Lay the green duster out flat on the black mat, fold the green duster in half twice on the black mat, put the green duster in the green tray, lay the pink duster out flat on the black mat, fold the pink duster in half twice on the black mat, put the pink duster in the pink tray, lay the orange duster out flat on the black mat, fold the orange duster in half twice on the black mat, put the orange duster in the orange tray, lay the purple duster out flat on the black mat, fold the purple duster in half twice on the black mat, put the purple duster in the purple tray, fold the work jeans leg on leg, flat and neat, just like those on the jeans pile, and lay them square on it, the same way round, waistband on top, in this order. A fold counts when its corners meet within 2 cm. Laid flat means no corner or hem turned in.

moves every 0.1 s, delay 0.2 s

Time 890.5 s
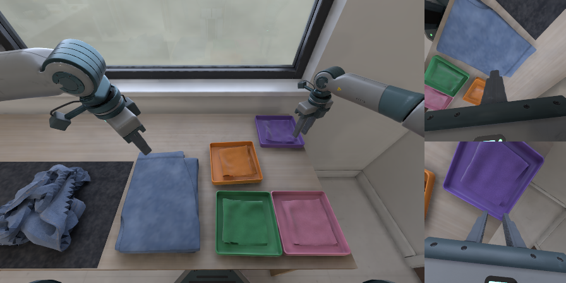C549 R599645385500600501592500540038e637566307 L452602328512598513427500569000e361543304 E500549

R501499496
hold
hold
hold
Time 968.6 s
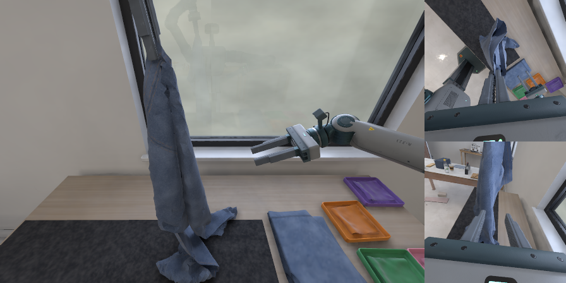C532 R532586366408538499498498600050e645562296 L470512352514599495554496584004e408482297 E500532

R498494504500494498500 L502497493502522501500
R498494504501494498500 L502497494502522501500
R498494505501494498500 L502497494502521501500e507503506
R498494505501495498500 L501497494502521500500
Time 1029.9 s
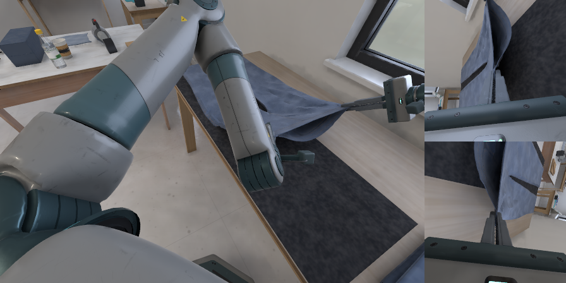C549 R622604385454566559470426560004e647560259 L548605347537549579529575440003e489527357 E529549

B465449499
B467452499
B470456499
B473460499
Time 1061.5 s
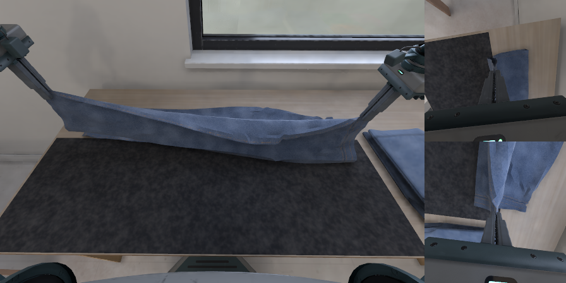C552 R622600353500600502500498600003e659535272 L374585359500600506501494600003e344537276 E500552

hold
hold
hold
hold
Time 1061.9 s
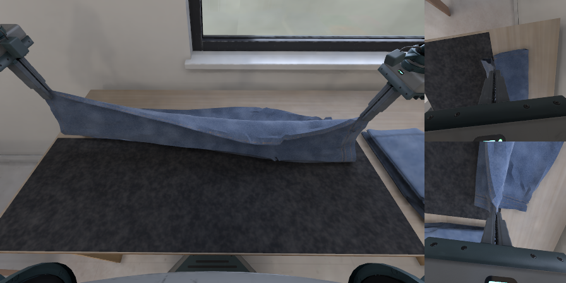C552 R622600354500600503500497600003e659535274 L374585360500600507501493600003e344537278 E500552

hold
hold
hold
hold
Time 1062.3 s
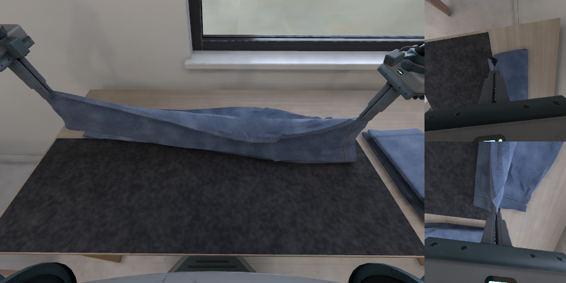C552 R622600354500600503500497600003e659535274 L374585360500600507501493600003e344537277 E500552

R500499499500500500500 L500499499
R500499499
hold
hold
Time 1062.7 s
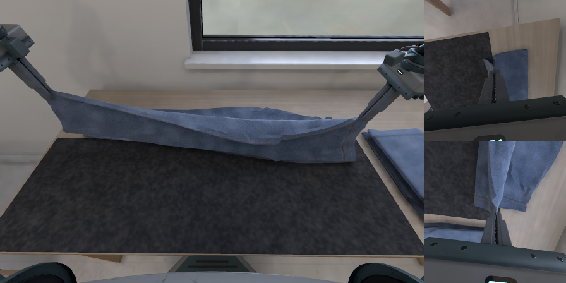C552 R622600354499600503500497600003e659535274 L374585360500600507501493600003e344537277 E500552

hold
hold
hold
hold
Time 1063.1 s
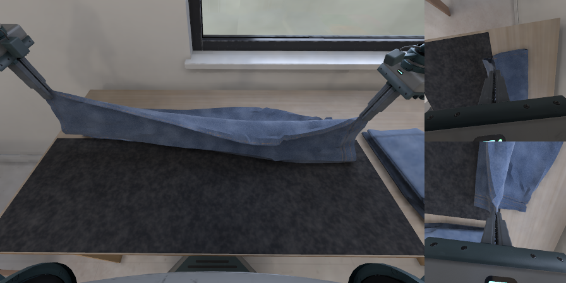C552 R622600354499600503500497600003e659535274 L374585360500600507501493600003e344537277 E500552

hold
hold
hold
hold
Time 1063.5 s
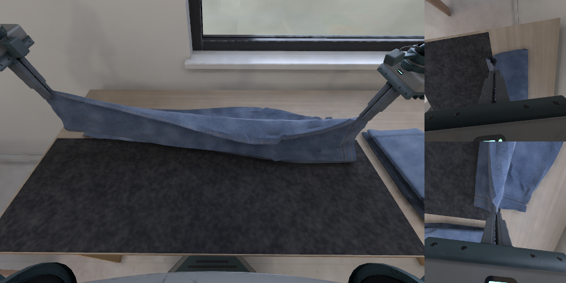C552 R622600354499600503500497600003e659535274 L374585360500600507501493600003e344537277 E500552

hold
hold
hold
hold
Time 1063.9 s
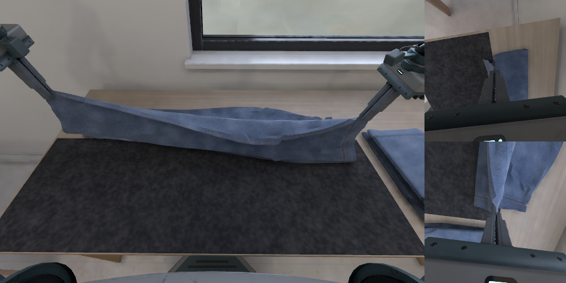C552 R622600354499600503500497600003e659535274 L374585360500600507501493600003e344537277 E500552

hold
hold
hold
hold
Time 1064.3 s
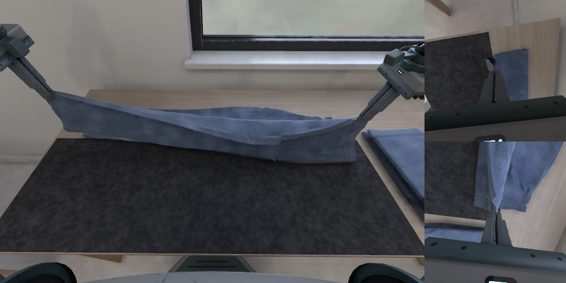C552 R622600354499600503500497600003e659535274 L374585360500600507501493600003e344537277 E500552

hold
hold
hold
hold
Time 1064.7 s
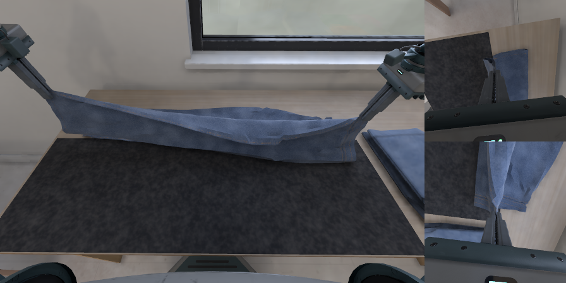C552 R622600354499600503500497600003e659535274 L374585360500600507501493600003e344537277 E500552

hold
hold
hold
hold
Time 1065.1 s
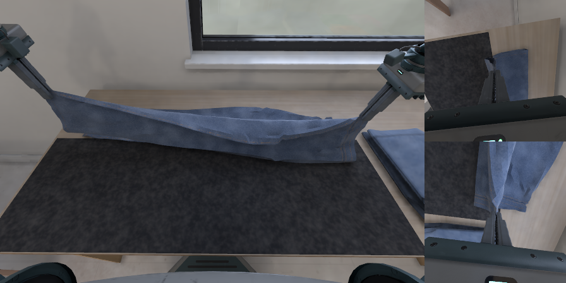C552 R622600354499600503500497600003e659535274 L374585360500600507501493600003e344537277 E500552

hold
hold
hold
hold
hold
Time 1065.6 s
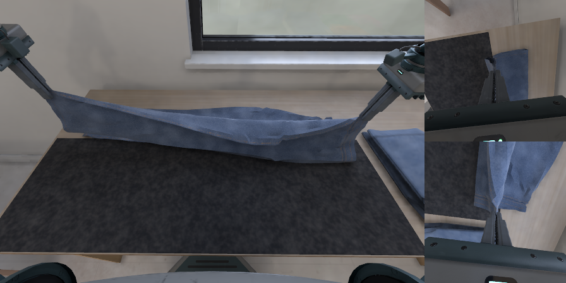C552 R622600354499600503500497600003e659535274 L374585360500600507501493600003e344537277 E500552

hold
hold
hold
hold
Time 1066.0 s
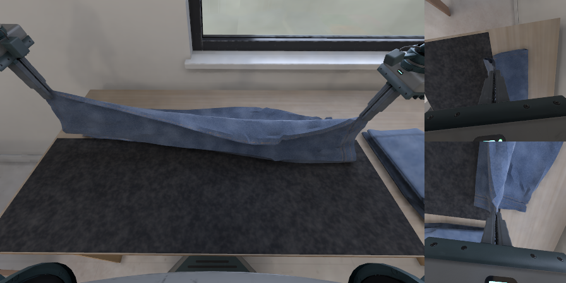C552 R622600354499600503500497600003e659535274 L374585360500600507501493600003e344537277 E500552

R501500504498500500500 L500507502499500500500
R501502510496500500500 L500514505498500500500
R501505518493500499500 L499524510497499500500
R500509523490500499500 L498530514496499500500
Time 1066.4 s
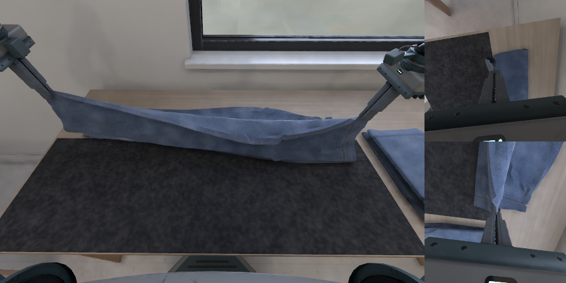C552 R622600355499600501500499600003e658535276 L374587360500600506501494600003e344537279 E500552

R500512525489500499500 L498533517495499501500
R500514525489500500500 L499532521494499501500
R501516524489500500500 L501529525494499501500
R502518523489500500500 L501525528494499500500
